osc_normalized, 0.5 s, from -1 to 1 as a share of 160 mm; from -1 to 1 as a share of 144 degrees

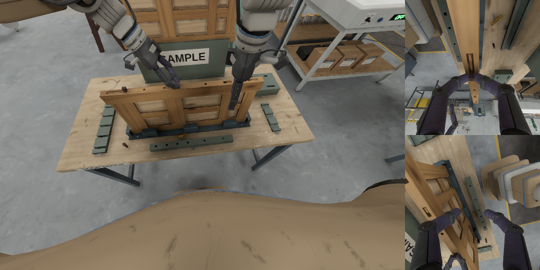R 379 -136 312, 1 3 -100, -93 37 0, 45, tips 0 -31 146, 0 30 146. L 500 30 285, -6 -51 -86, 100 -3 -5, 7, tips 0 11 145, 0 -13 147. Base. Camera 108 -9 609, 47 -7 -88, -13 -99 0

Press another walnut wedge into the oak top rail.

[0.002, 0.000, -0.001, 0.000, 0.000, 0.000, 0.29, 0.000, 0.000, 0.000, 0.000, 0.000, 0.000, 0.013, 0.095, 0.160, 0.000, 0.000, 0.000, 0.58, 0.000, 0.063, 0.008, 0.000, -0.058, -0.001, 0.000, 0.000, 0.000]
